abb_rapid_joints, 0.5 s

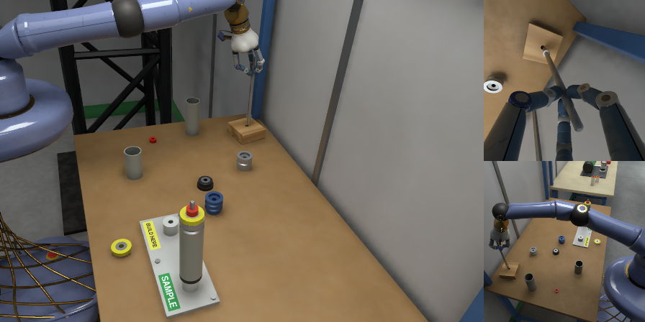R joints -163 -78 -102 40 -81 71 21, 793 27 255, 37 2 -93, 93 2 37, 8, tips 0 -11 146, 11 6 146, -10 5 145. Torso joints 587. Base. Camera 212 -1103 791, 37 72 -58, 91 -40 9
MoveAbsJ [-162.6,-78.2,-101.5,40.0,-80.8,71.1,21.4], vmax, fine, tool0;
g_MoveTo 7.7;
Set_thumb [0.0,-11.4,145.6];
Set_index [11.1,5.9,145.7];
Set_middle [-10.3,5.5,145.5];
Set_torso [587.0];
Set_base [0.0,0.0,0.0];

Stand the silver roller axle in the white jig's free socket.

MoveAbsJ [-149.8,-73.3,-101.3,59.2,-80.2,71.3,32.7], vmax, fine, tool0;
g_MoveTo 0.0;
Set_thumb [0.0,-1.9,141.1];
Set_index [-1.4,-1.2,138.2];
Set_middle [2.2,-0.5,137.9];
Set_base [0.1,0.2,0.0];
